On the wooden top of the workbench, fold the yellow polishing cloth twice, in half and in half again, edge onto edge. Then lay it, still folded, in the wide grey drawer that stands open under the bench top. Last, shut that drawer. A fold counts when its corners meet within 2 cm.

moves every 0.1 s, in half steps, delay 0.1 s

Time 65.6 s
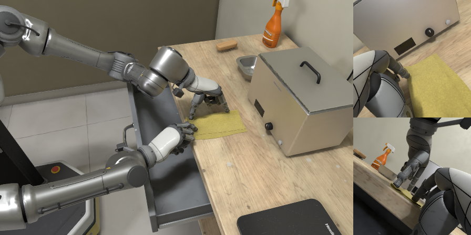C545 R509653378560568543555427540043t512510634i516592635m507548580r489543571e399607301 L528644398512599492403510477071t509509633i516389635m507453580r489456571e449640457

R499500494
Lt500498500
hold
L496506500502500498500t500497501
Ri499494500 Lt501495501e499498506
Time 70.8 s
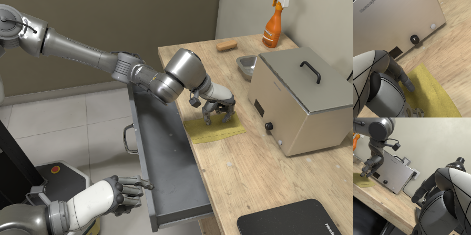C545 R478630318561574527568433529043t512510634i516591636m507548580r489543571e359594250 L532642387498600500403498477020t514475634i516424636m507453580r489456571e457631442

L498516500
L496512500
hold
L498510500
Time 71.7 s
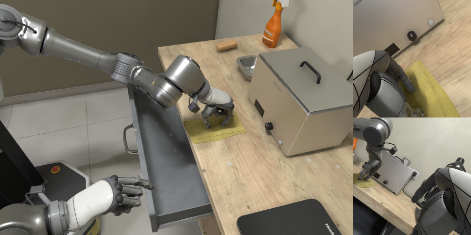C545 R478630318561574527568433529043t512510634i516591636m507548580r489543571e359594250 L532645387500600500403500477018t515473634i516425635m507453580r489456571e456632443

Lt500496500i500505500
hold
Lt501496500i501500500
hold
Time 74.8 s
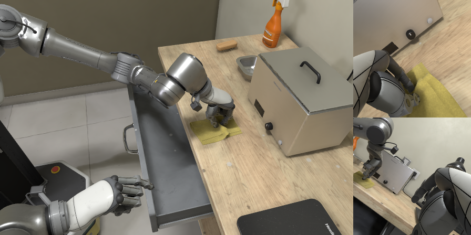C545 R478630318561574527568433529043t512510634i516591636m507548580r489543571e359594250 L532644387493600499403493477000t519450631i518435633m507451568r489454560e457632442

L502416504493500531500t503471484
L499412508493500531500t503471484i505530485
L497420514493502529500t504470484i506530485e529414487
L494446521496512522500t504470483i506531484e522426520
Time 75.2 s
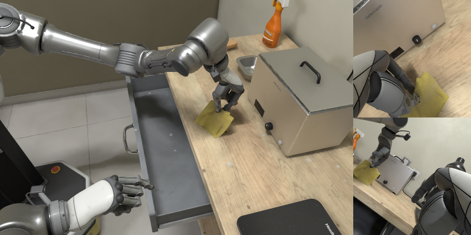C545 R478630318561574527568433529043t512510634i516591636m507548580r489543571e359594250 L532627388471595494407470479000t519450631i518435634m507451568r489454560e463618435

L491468529499522512500t504470483e512450537
L489484529500530504500t503470482i506532484e505468547
L487490527500534502500t503470482e501474548
L485494529500536502500t503470483e499476548
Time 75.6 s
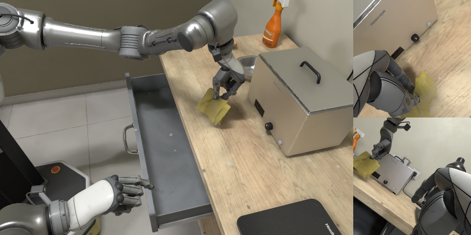C545 R478630318561574527568433529043t512510634i516591636m507548580r489543571e359594250 L530621394462592499408462495000t519450631i517435634m507451568r489454560e466606443

L485496533500536500500t504470483e497478550
L484498535500536500500t504470483e494474554
L484498537500536500500t504470483e493476552
L484498537498536500500t504470482e491478549
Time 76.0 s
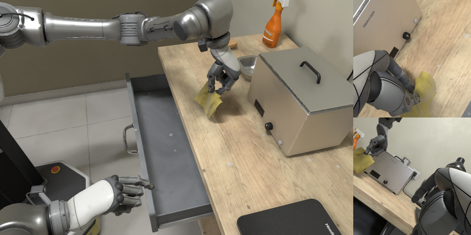C545 R478630318561574527568433529043t512510634i516591636m507548580r489543571e359594250 L527621401463592511410461521000t519449632i517434634m507451568r489454560e465601456

L482500536498534502500t504470482e489474549
L482500536500534502500t504470482e488482541
L482500536500536500500t504470482e489494533
L482502536500536502500t504470482
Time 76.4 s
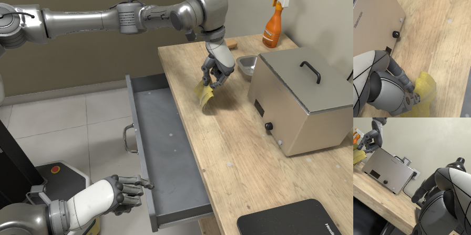C545 R478630318561574527568433529043t512510634i516591636m507548580r489543571e359594250 L524621410466592520419461544000t519449632i517434634m507451568r489454560e462596467

L482502536500534502500t503470482
L482500536500534500500t503470482
L482500536500536502500t503470482
L482500536500536502500t503470482
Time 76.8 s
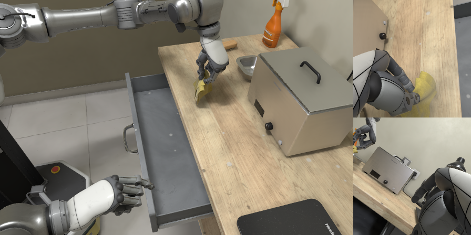C545 R478630318561574527568433529043t512510634i516591636m507548580r489543571e359594250 L521622418473592529434460564000t519449632i517434634m507451568r489454560e458596475

L482502536502534502500t503470482
L482502536502534500500t503470482
L482502536500536500500t503470482
L482502536500536502500t503470482
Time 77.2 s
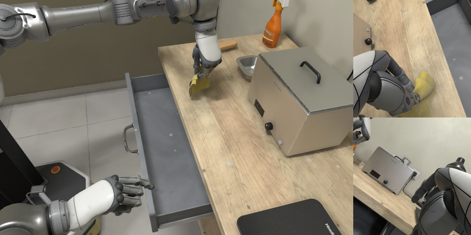C545 R478630318561574527568433529043t512510634i516591636m507548580r489543571e359594250 L518623427481591536454460579000t519449632i517434634m507451568r489454560e455595482

L482502536500534502500t503470482
L483502532502530502500t503470482
L485500527502524502500t503470482
L490500515500514502500t503470482
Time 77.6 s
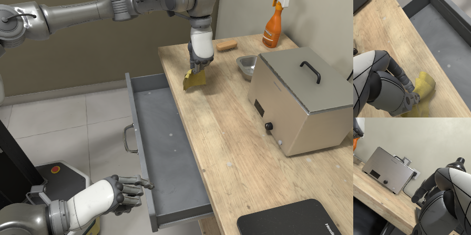C545 R478630318561574527568433529043t512510634i516591636m507548580r489543571e359594250 L515624435490591540475459588000t519449632i517434634m507451568r489454560e452593487

Lt503470482
Lt503470482
Lt503470482
Lt503470482
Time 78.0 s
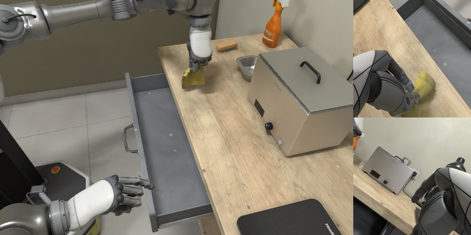C545 R478630318561574527568433529043t512510634i516591636m507548580r489543571e359594250 L515624436491591540479459589000t519449632i517434634m507451568r489454560e451593489

Lt503470482
Lt503470482
Lt503470482
Lt503470482
Lt503470482
Lt503470482
Lt503470482
Lt503470482
Lt503470482
Lt503470482
Lt503470482
Lt503470482
Lt503470482
Lt503470482
Lt503470482
Lt503470482
Lt503470482
Lt503470482
Lt503470482
Lt503470482
Lt503470482
Lt503470482
Lt503470482
Lt503470482
Lt503470482
Lt503470482
Lt503470482
Lt503470482
Lt503470482
Lt503470482
Lt503470482
Lt503470482
Lt503470482
Lt503470482
Lt503470482
Lt503470482
Lt503470482
Lt503470482
Lt503470482
Lt503470482
Lt503470482
Lt503470482
Lt503470482
Lt503470482
Lt503470482
Lt503470482
Lt503470482
Lt503470482
Lt503470482
Lt503470482
Lt503470482
Lt503470482
Lt503470482
Lt503470482
Lt503470482
Lt503470482
Lt503470482
Lt503470482
Lt503470482
Lt503470482
Lt503470482
Lt503470482
Lt503470482
Lt503470482
Lt503470482
Lt503470482
Lt503470482
Lt503470482
Lt503470482
Lt503470482
Lt503470482
Lt503470482
Lt503470482
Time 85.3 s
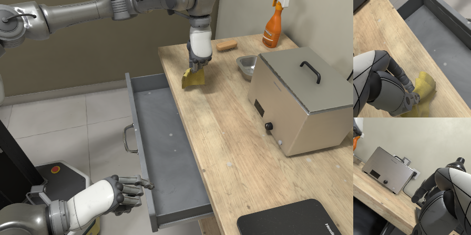C545 R478630318561574527568433529043t512510634i516591636m507548580r489543571e359594250 L515624436491591540479459589000t519449632i517434634m507451568r489454560e451593489

Lt503470482
Lt503470482
Lt503470482
Lt503470482
Lt503470482
Lt503470482
Lt503470482
Lt503470482
Lt503470482
Lt503470482
Lt503470482
Lt503470482
Lt503470482
Lt503470482
Lt503470482
Lt503470482
Lt503470482
Lt503470482
Lt503470482
Lt503470482
Lt503470482
Lt503470482
Lt503470482
Lt503470482
Lt503470482
Lt503470482
Lt503470482
Lt503470482
Lt503470482
Lt503470482
Lt503470482
Lt503470482
Lt503470482
Lt503470482
Lt503470482
Lt503470482
Lt503470482
Lt503470482
Lt503470482
Lt503470482
Lt503470482
Lt503470482
Lt503470482
L497502486506508501500t503470482
L501510468512520501500t503470482
L505514450516524502500t503470482e534502443
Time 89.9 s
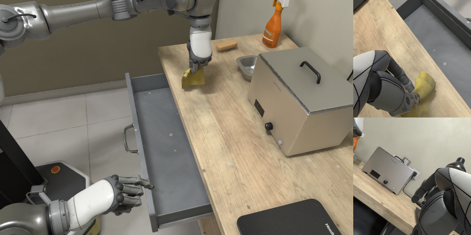C545 R478630318561574527568433529043t512510634i516591636m507548580r489543571e359594250 L515624435491591542481458589000t519449632i517434634m507451568r489454560e452594487

L508516441516522502500t503470482e534490439
L506516438514518501500t503470482e533494437
L509516437510514499500t503470482e531494437
L511518437508510499500t503470482e527500436
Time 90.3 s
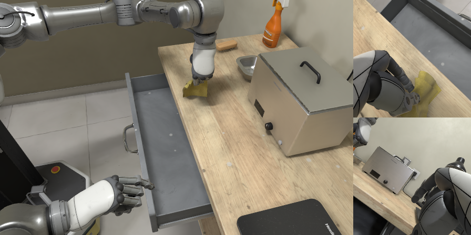C545 R478630318561574527568433529043t512510634i516591636m507548580r489543571e359594250 L517628423497585553496447585000t519449632i517434634m507451568r489454560e459593475

L510520439506506499500t503470482
L508526441504504498500t503470482
L508528441504502498500t503470482
L510530443504500498500t503470482
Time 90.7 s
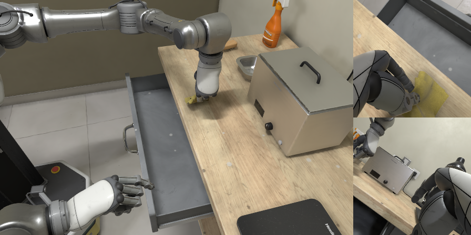C545 R478630318561574527568433529043t512510634i516591636m507548580r489543571e359594250 L521633410500582557501443582000t519449632i517434634m507451568r489454560e464594462

L510532443502498498500t503470482
L507532450502496498500t503470482
L506526460500496498500t503470482
L502516476t503470482
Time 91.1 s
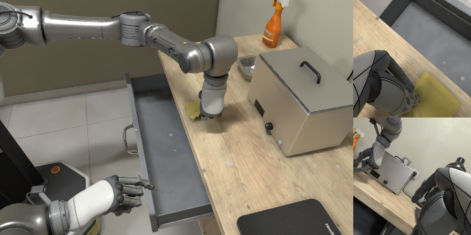C545 R478630318561574527568433529043t512510634i516591636m507548580r489543571e359594250 L523641398499580559499441580000t519449632i517434634m507451568r489454560e466598450

L499504490t503470482
L496498500t503470482
Lt503470482
Lt503470482
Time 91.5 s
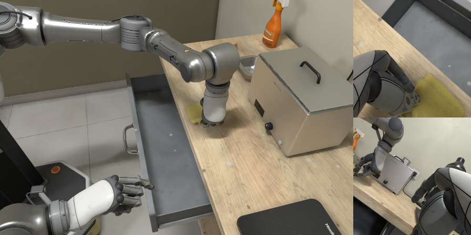C545 R478630318561574527568433529043t512510634i516591636m507548580r489543571e359594250 L524643395499581559498441581000t519449632i517434634m507451568r489454560e467599447

Lt503470482
Lt503471483i506532484
Lt501485492i504522491m500501503r500501503
Lt498508500i501505499m500501504r500501506
Lt496520502i498495501m500500508r501503508
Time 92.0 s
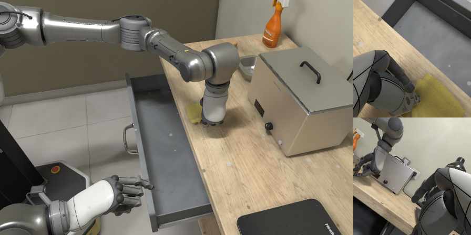C545 R478630318561574527568433529043t512510634i516591636m507548580r489543571e359594250 L524643395499581559498441581000t519450632i519434634m507452569r489454562e467599447

Lt496522503i497493502m500500507r500502508
Lm500500504r500501505
Lt499505501i499497500m500500502
Lm500500502
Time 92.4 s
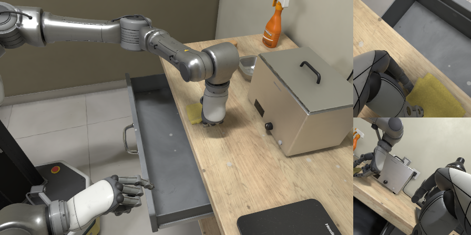C545 R478630318561574527568433529043t512510634i516591636m507548580r489543571e359594250 L524643395499581559498441581014t515472634i516430636m507452576r489457571e467599447

Lt500498500m500500502
Li500497501m500500502
hold
Lm499500502
L498496496498498500500
L501486486492496499500i499496500
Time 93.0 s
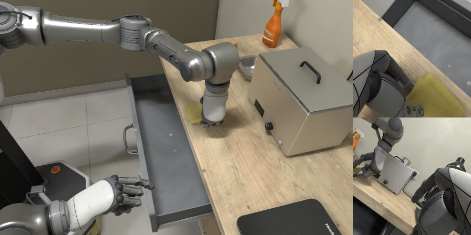C545 R478630318561574527568433529043t512510634i516591636m507548580r489543571e359594250 L524643395499581559498441581013t515470635i517430635m507453579r489457571e467599447

L502476480484494500500
L502470482476492500500i499500500
L499470488470492497500i500502500
L496476498468490495500
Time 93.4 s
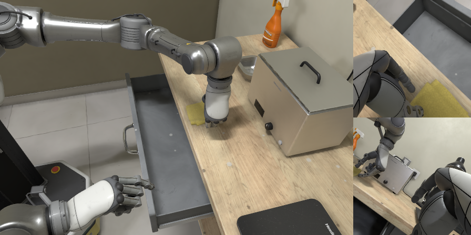C545 R478630318561574527568433529043t512510634i516591636m507548580r489543571e359594250 L525639391497587549495451587015t515470634i516426636m506452581r489457571e467598448

L496482504466488495500
L495486506466488497500
L495486508468488497500
L495486508468488497500
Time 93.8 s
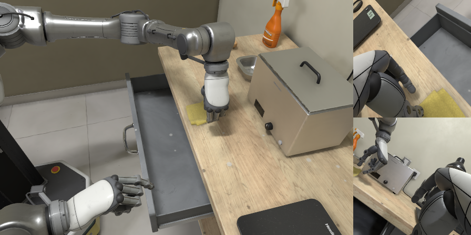C545 R478630318561574527568433529043t512510634i516591636m507548580r489543571e359594250 L525636390497596527486473595014t515470635i516428636m506453580r489457571e464601459

L493486507470490497500
L493490507476492496500
L495492506482494496500
hold
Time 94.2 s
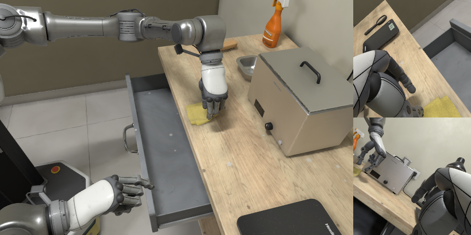C545 R478630318561574527568433529043t512510634i516591636m507548580r489543571e359594250 L524633391499600505478495597014t515470635i516428636m506453580r489457571e459605470

hold
L494518501500498502500e498504502
L491538507500496502500t500504500i500497500
L491542507
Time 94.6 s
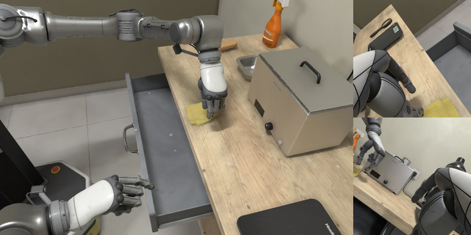C545 R478630318561574527568433529043t512510634i516591636m507548580r489543571e359594250 L524635391499600502476498597014t515470635i516428636m506453580r489457571e458606472

L494538503i500497500
L496528500
L496522500
L498516500
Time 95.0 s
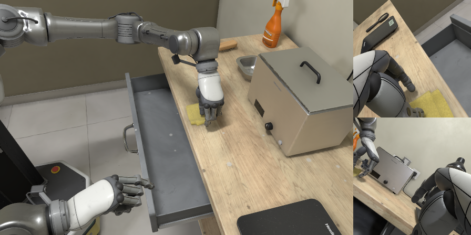C545 R478630318561574527568433529043t512510634i516591636m507548580r489543571e359594250 L523643392499600501475498597019t514474634i517425636m506452581r489457571e456610474

L498512500
L496508502
hold
L498508500
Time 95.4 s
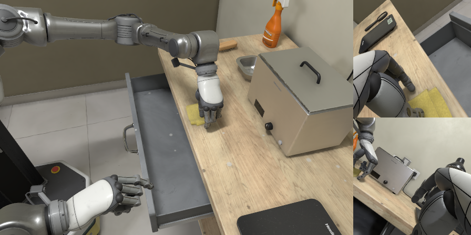C545 R478630318561574527568433529043t512510634i516591636m507548580r489543571e359594250 L523645392499600502475498597019t515474634i517424636m506452581r489457571e456611474

hold
Lt500497500i499502500
Lt501494500i500505500
Li500505500
Lt501494500i500506500
Lt500499500i500506500
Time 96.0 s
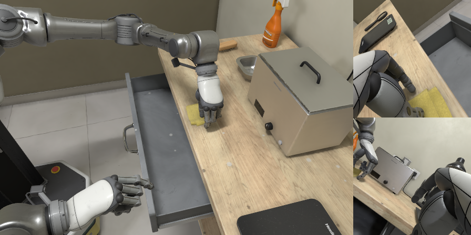C545 R478630318561574527568433529043t512510634i516591636m507548580r489543571e359594250 L523645392499600502475498597016t515473635i517428636m506453580r489457571e456611474

Li500506500
Li500507500
Li501507500
Li501508499
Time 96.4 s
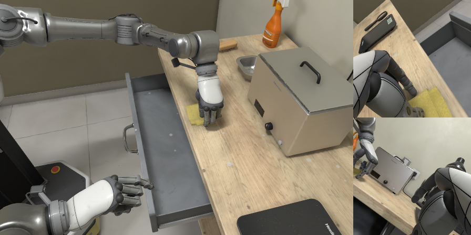C545 R478630318561574527568433529043t512510634i516591636m507548580r489543571e359594250 L523645392499600502475498597014t515473635i517434636m506453580r489457571e456611474

Li501509499
Li501507499
Li501506499
L498510500i501505499
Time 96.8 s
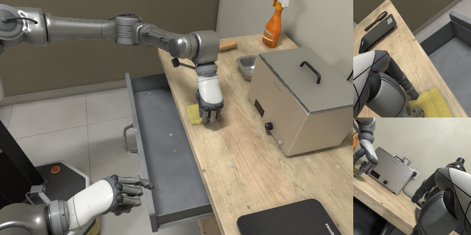C545 R478630318561574527568433529043t512510634i516591636m507548580r489543571e359594250 L523645392499600502475498597009t515473635i518443636m506453580r489457571e456611474

Lt500497499i500503499
Lt502481495i502514494m501500498r500500499
Lt504465488i506528485m501500496r500500497
Lt505457482i507533478
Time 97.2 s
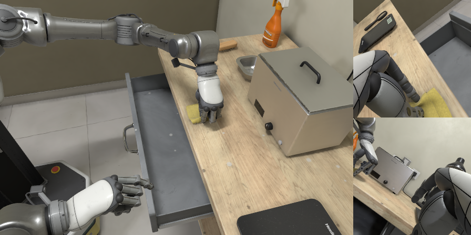C545 R478630318561574527568433529043t512510634i516591636m507548580r489543571e359594250 L523645392499600502475498597002t515471634i519452633m506453580r489457571e456611474

L496510500t505458482m500500497r500500497
Lt505458482i507532478m500500497r500500497
Lt505458481i507533477m500500497r500500497
Lt505457481m500500497r500500497
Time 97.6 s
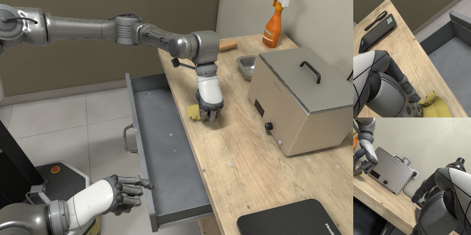C545 R478630318561574527568433529043t512510634i516591636m507548580r489543571e359594250 L523645392499600502475498597000t516468634i520453633m507452575r489456567e456611474

L498506500500500500500t506457481m500500497r500499497
L496486502508498503500t506457481m500500497r500499497
L493464505518498504500t506457480m500500497r500499497
L491438507526500505500t506457480m500500497r500499498
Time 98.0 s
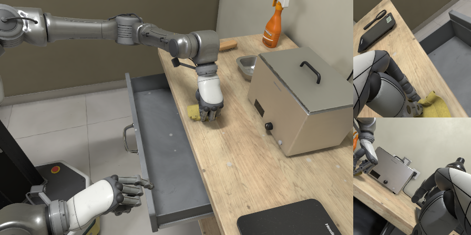C545 R478630318561574527568433529043t512510634i516591636m507548580r489543571e359594250 L523645392498600505474495597000t516467634i519452633m507452571r489456563e457610473

L483424506529500507500t506457480m500499498
L475424505533502509500t506457480m500499498r500498499
L471428505533504509500t506457480
L470438503531504507500t506457480
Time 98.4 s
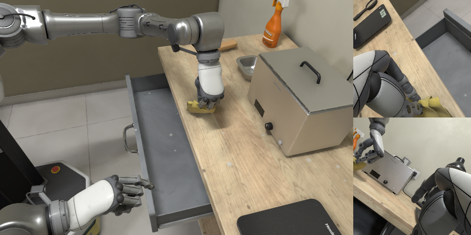C545 R478630318561574527568433529043t512510634i516591636m507548580r489543571e359594250 L520631395493596526476473593000t516467634i519452633m507452568r489454561e462599467

L470450501526502505500t506457480
L480470500516502504500t506457480
L490488499t506457480
Lt506457480
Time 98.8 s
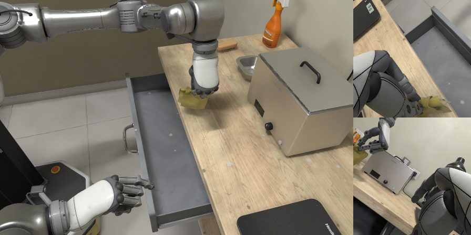C545 R478630318561574527568433529043t512510634i516591636m507548580r489543571e359594250 L515620396490590542479456587000t516467634i519452633m507451567r489453560e464591461

Lt506457480
Lt506457480
Lt506457480
Lt506457480
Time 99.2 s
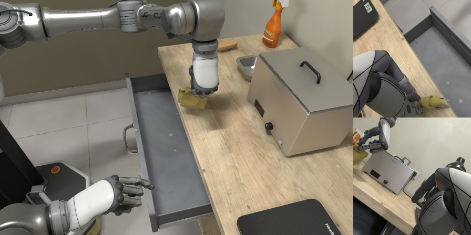C545 R478630318561574527568433529043t512510634i516591636m507548580r489543571e359594250 L515620396490590543479456587000t516467634i519452633m507451567r489453560e464591461

Lt506457480
Lt506457480
Lt506457480
L494498499t506457480
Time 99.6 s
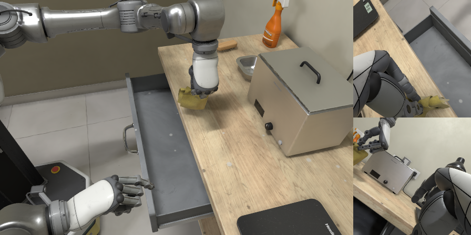C545 R478630318561574527568433529043t512510634i516591636m507548580r489543571e359594250 L515620396490590543479456587000t516467634i519452633m507451567r489453560e464591461

L472500499500498498500t506457480
L444504500500496496500t506457480
L422508500503494494500t506457480
L409512501503494494500t506457480
